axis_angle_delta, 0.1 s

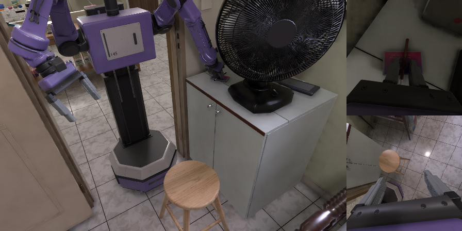R 589 -285 1058, 29 32 -90, 52 -84 -13, 94. L 280 494 802, -18 57 -80, 96 29 -1, 26. Camera 1197 -291 1397, -72 36 -59, 49 87 -8

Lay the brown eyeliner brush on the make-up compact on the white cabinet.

right position: 0.0 0.0 0.0
left position: 0.0 -0.1 0.2
